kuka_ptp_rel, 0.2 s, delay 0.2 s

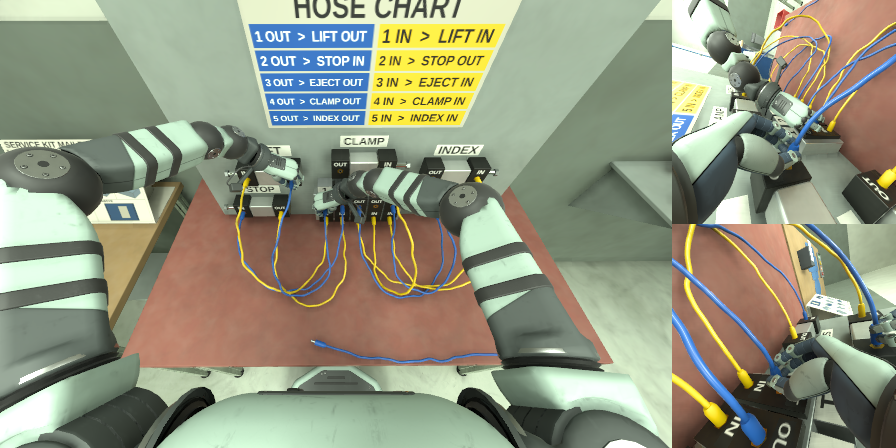R joints 91 5 52 55 13 -24 -115, 617 36 930, 35 2 -94, -5 100 0, 6, tips 15 30 104, 23 48 105, 5 49 106, -8 36 47. L joints 113 29 47 74 16 -36 -120, 615 130 1056, 35 -2 -94, 6 100 0, 6, tips 15 -31 104, 21 -50 106, 5 -49 105, -8 -36 47. Torso joints 823. Base. Head 0 54. Camera 123 1 1547, 58 0 -81, 0 -100 0

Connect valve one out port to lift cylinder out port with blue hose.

R: PTP_REL {A1 -0.61, A2 -0.74, A3 -0.19, A4 -2.14, A5 -0.23, A6 -1.46, A7 -0.19}
R: GRIP(0.0)
L: PTP_REL {A1 -0.32, A2 -0.24, A3 -0.06, A4 -0.82, A5 -0.14, A6 -0.49, A7 -0.08}
L: GRIP(0.0)
